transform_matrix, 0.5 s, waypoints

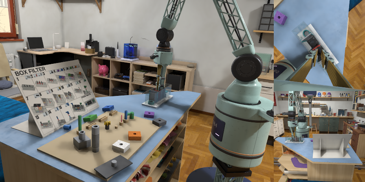R 412 -295 90, 1 1 -100, 14 -99 -1, 17. Base. Camera 751 1013 465, -14 -95 -29, -99 13 6
matrix: 0.990 0.141 0.011 0.412 0.141 -0.990 0.012 -0.295 0.013 -0.010 -1.000 0.090; gripper: 0.017
base: 0.000 0.000 0.000

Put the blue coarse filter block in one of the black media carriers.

matrix: 0.977 0.214 0.008 0.439 0.213 -0.976 0.033 -0.280 0.015 -0.031 -0.999 0.140
